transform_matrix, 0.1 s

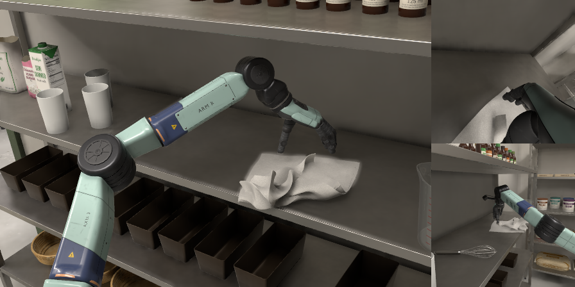R 603 373 51, 2 0 -100, 98 -18 2, 96, tips 15 -12 123, 21 101 126, 4 107 125, -13 107 121, -27 102 104. Camera 245 -662 640, 12 88 -46, 98 -17 -8
matrix: 0.179 0.984 0.016 0.603 0.984 -0.179 -0.003 0.373 0.000 0.017 -1.000 0.051; gripper: 0.096; thumb: 0.015 -0.012 0.123; index: 0.021 0.101 0.126; middle: 0.004 0.107 0.125; ring: -0.013 0.107 0.121; little: -0.027 0.102 0.104

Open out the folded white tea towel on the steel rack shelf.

matrix: 0.180 0.984 0.012 0.604 0.984 -0.180 -0.002 0.372 0.000 0.012 -1.000 0.028; thumb: 0.015 -0.013 0.123; index: 0.021 0.105 0.125; middle: 0.004 0.106 0.126; ring: -0.013 0.106 0.122; little: -0.028 0.104 0.102
